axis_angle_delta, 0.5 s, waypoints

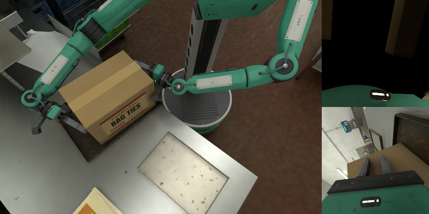R 516 -630 998, 52 80 -28, -24 -17 -95, 30. L 258 -416 1024, -56 -83 7, 6 4 100, 30. Camera 807 -354 1710, -45 3 -89, 9 100 -1

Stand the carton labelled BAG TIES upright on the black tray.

right position: 1.3 -1.6 0.5; rotation: -0.41 -0.25 -0.88 1.8
left position: -1.3 2.1 0.5; rotation: 0.26 -0.36 -0.89 2.9; gripper: 3.0
